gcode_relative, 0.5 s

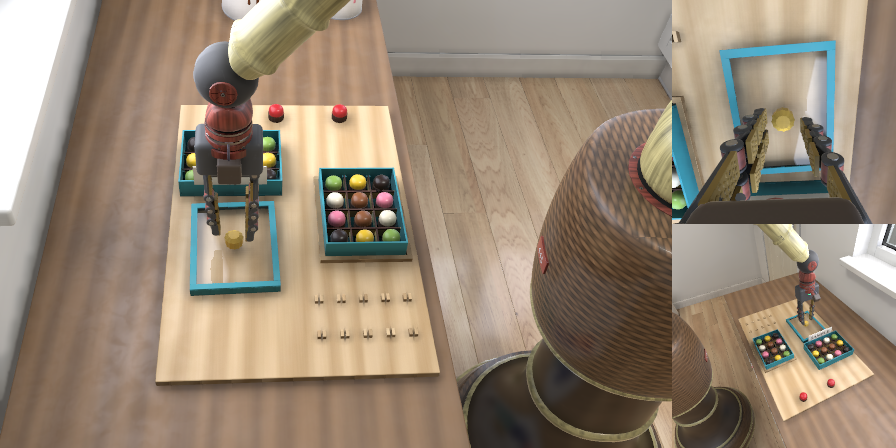R 698 17 855, 0 0 -100, 99 11 0, 38. Base. Camera 572 798 1722, -3 -68 -74, -100 -4 7

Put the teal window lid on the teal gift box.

G91 G1 X-0.3 Y1.2 Z-20.2
